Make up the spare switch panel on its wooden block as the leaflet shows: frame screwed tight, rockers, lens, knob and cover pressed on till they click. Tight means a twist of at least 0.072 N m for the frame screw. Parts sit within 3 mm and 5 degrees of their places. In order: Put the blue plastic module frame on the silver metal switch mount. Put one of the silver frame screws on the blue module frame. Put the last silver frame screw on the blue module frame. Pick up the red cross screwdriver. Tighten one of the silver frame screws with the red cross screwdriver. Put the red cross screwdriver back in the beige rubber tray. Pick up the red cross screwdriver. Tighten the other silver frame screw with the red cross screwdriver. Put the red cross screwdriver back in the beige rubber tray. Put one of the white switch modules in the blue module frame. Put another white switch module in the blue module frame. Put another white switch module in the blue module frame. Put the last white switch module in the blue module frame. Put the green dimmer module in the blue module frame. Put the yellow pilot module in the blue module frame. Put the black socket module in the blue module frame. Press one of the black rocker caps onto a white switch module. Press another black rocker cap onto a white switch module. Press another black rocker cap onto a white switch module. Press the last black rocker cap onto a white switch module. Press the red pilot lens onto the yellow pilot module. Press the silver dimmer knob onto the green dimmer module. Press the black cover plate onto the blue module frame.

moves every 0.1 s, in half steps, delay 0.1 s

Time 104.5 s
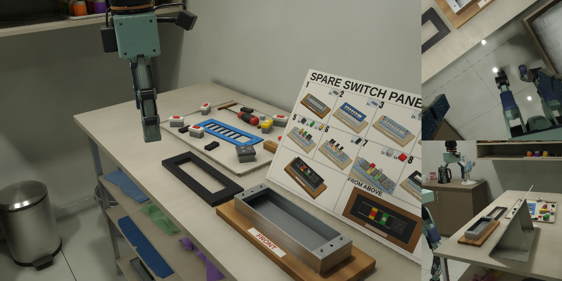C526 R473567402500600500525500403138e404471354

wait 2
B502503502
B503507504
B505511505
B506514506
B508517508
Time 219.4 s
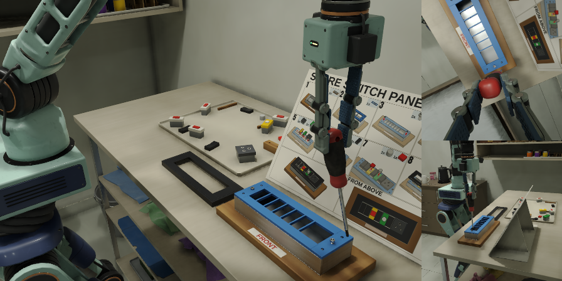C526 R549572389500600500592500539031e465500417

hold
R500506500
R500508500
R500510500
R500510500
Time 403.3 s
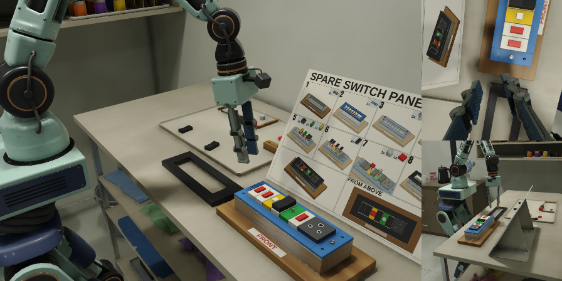C526 R518606449514599492450500413035e440480463

R453500612502460508500
R453500612502460506500
R451500615502458506500
R451500615502460506500
R451500615502460506500
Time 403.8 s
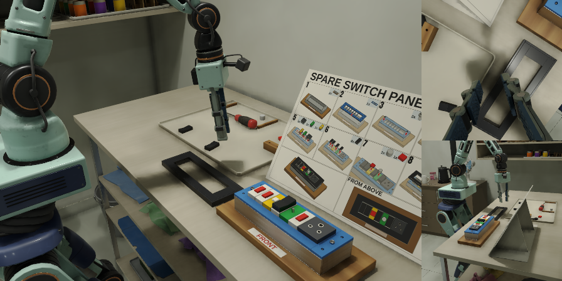C526 R505606480511599498487499401035e433478467

R453500612502460506500
R453500614502458506500
R453500612500460506500
R451500613500460506500
R453500612500458506500
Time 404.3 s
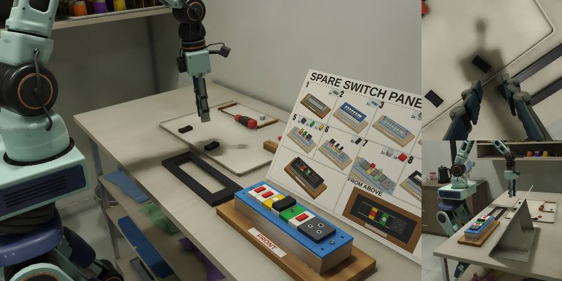C526 R492606511506600501525499403035e430479474

R453504612500456506500
R453514608497454505500
R458526598497454505500
R467540580499468504500
R478552556
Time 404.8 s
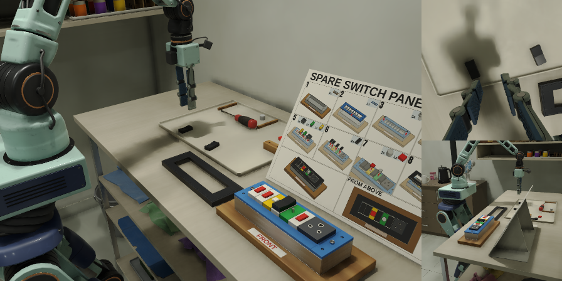C526 R479609540500600499562499422035e432487487

R487558532
R494554513e505522528
R499534503
hold
hold
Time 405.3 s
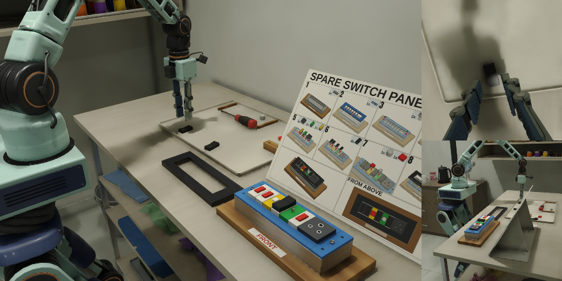C526 R476622549500600499566500425035e435494496

hold
R500518500502500499500
R499534503
R499540503
R501536502
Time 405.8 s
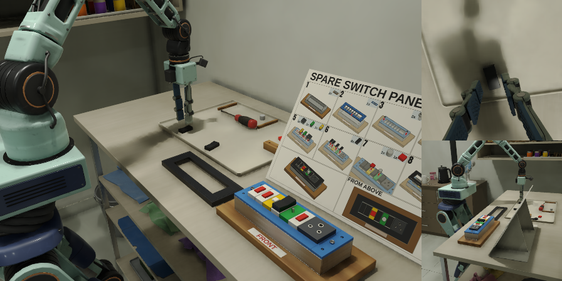C526 R475625549500600500566500425035e436496497

R500526500
R500516500
R500508500
hold
hold
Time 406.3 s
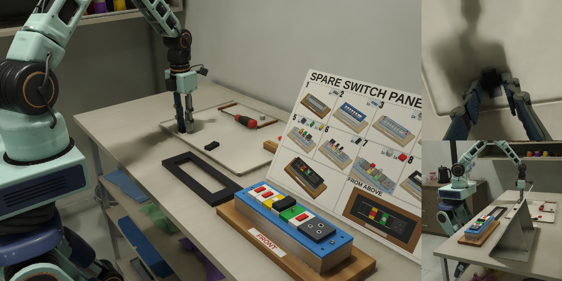C526 R475632549500600500566500425035e437499500

R500500500500500500479
hold
hold
hold
hold
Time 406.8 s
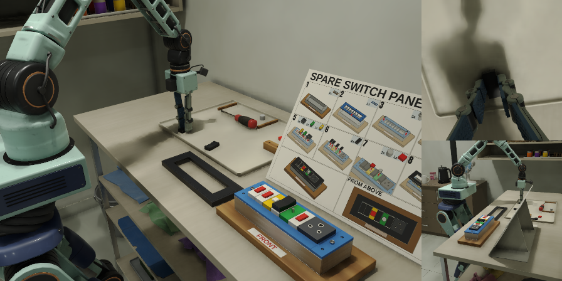C526 R476632549500600500566500425022e437499500

hold
R499500498500500500491
hold
hold
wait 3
R500474500
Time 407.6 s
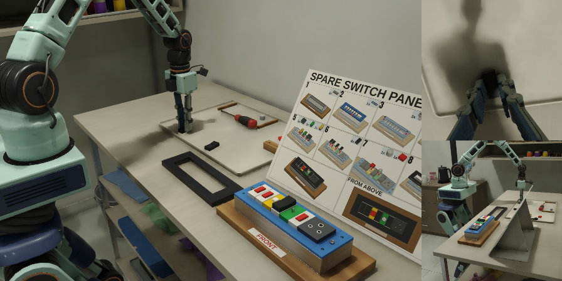C526 R475632549500600500566500425021e437499500

R502446499
R503422491
R508416479
R518418452
R530432425498502501500
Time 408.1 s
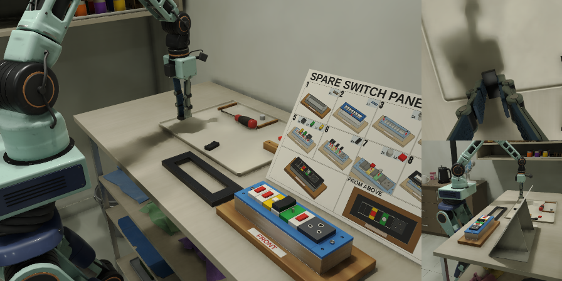C526 R476617547500600501566501425021e434491493

R539456405
R544476395498504501500
R544492391
R544498389498504501500
R545500386
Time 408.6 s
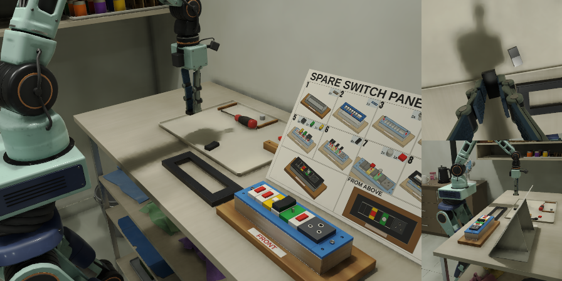C526 R486606522500600501564501423021e433482477

R546500388500504500500
R546500388
R545502386497504499500
R544502389
R544500389497504499500
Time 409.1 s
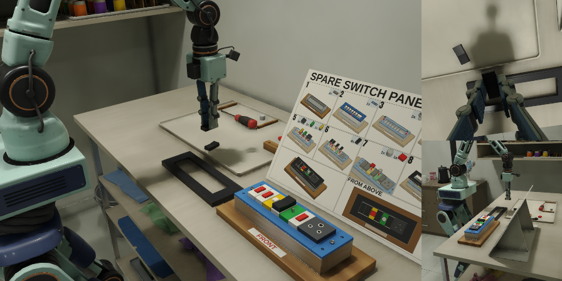C526 R498606491500600501561501421021e436479465

R545500386
R546500388500504500500
R546500388
R546500388500504500500
R544500389497504499500
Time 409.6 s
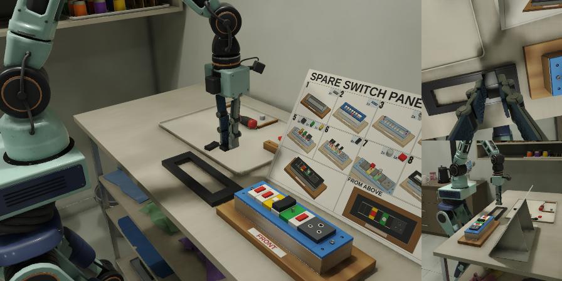C526 R510606461500600501559501419021e443480456

R544502391497504499500
R542502396
R537506408499504498500
R527512434
R517518456
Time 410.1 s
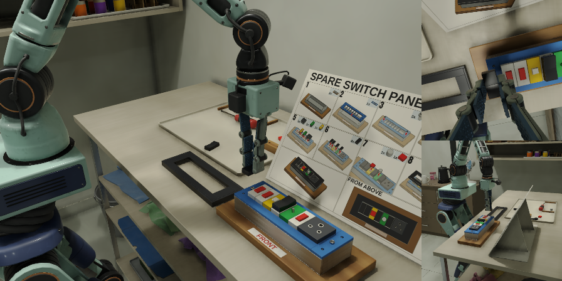C526 R522607432500600501556501417021e452484447

R508514480
hold
hold
hold
hold
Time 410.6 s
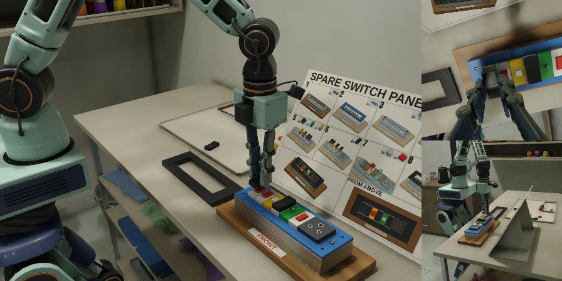C526 R524610427500600500556500417021e456486445

R500504500
R500508500e506506506
R500512500
R500512500
R497510499
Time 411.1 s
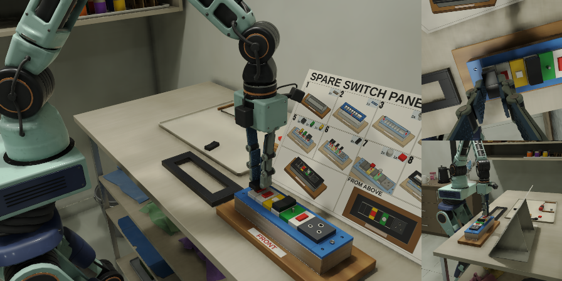C526 R524611427500600500556500417021e456487446

R497510499
R500512500
R502512499
R502510499
R500510500
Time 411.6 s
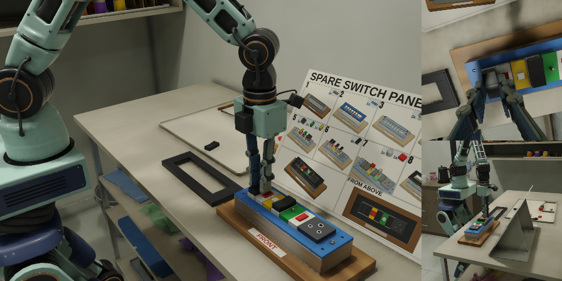C526 R524614426500600500556500417021e458488445

R500510500500500500500
hold
R500500500
hold
hold
hold
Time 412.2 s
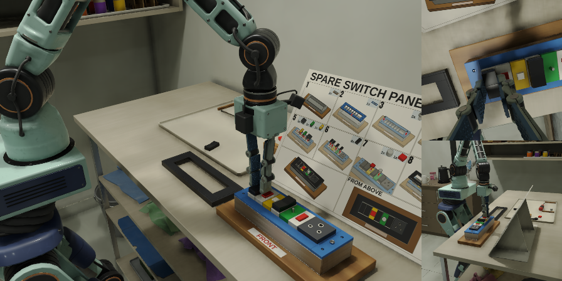C526 R524614426500600500556500417021e458488445

hold
hold
R500502500500500500515
R500502500500500500510
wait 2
R500490500
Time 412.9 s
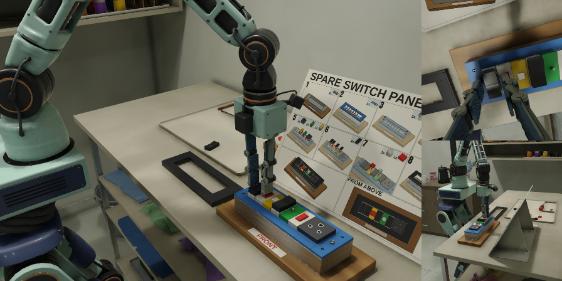C526 R523614427500600500556500417031e458488445

R500470500
R495460518
R485466549500498500500
R476480581500494500503
R468492603501490502500
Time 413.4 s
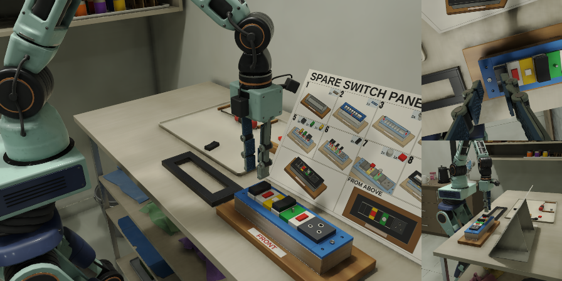C526 R522607434501600500557500418031e453485447

R466498614501488502500
R464498617500490500500
R464498617500490500500
R464500617501490502500
R466502614501490502500
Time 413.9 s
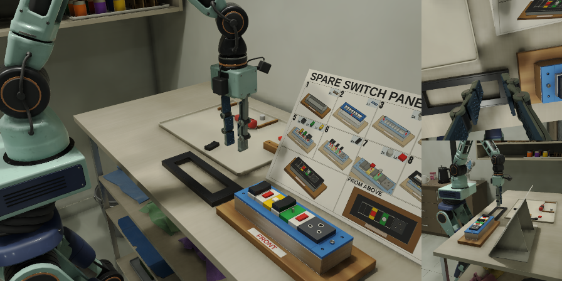C526 R512606464500600500565500424034e444481457

R464500615500490500500
R463500617500490500500
R464502617500490500500
R468510614503490501500
R468520607503488501500
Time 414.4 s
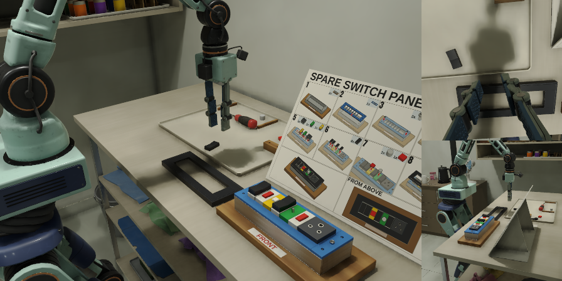C526 R503607496500600499572499430034e440481467

R474534586
R480546568502496499500
R489554544
R494554521
R497542505
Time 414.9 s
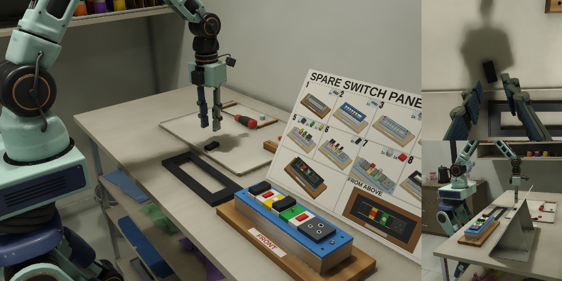C526 R497618514500600500575500434034e443487478

R498520501
hold
hold
hold
R502518499
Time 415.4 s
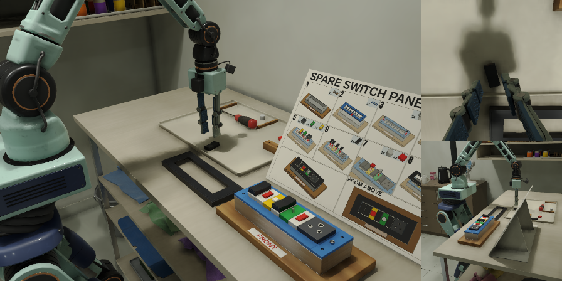C526 R497622515500600500575500434034e445489480

R502536499
R502542499
R500536500
R500526500
R500518500
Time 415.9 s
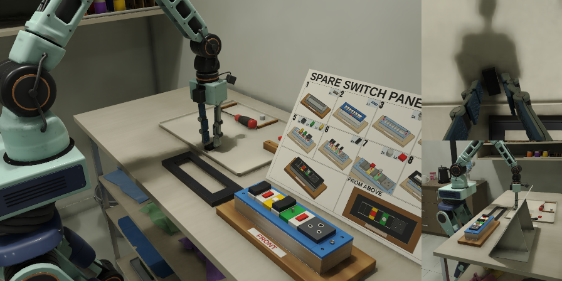C526 R497630515500600500575500434034e449493483

hold
hold
R500500500500500500479
hold
hold
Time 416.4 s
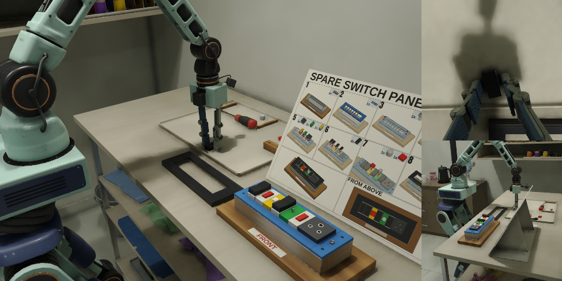C526 R497632514500600500575500434030e450494483

hold
hold
hold
R500500500500500500491
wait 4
R505486503
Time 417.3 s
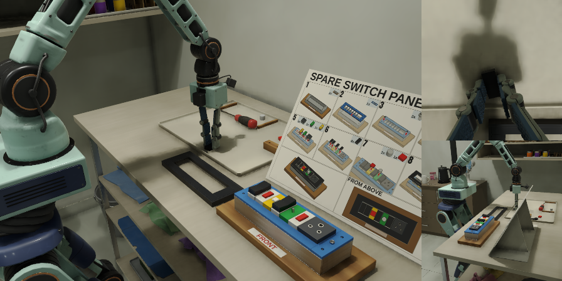C526 R497632515500600500575500434021e450494483

R512476505
R518486505e499502504
R518508503
R511518503
R504514501
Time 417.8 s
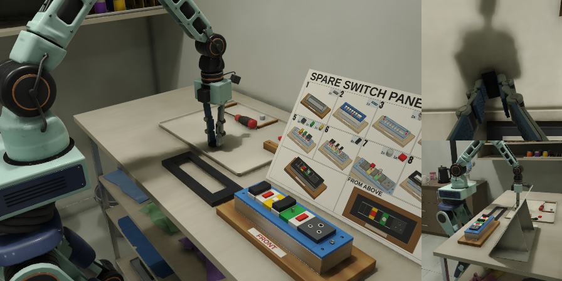C526 R501631516500600500575500434021e450495484

R500508500
hold
hold
hold
R500498500500500500514
R500500500500500500513
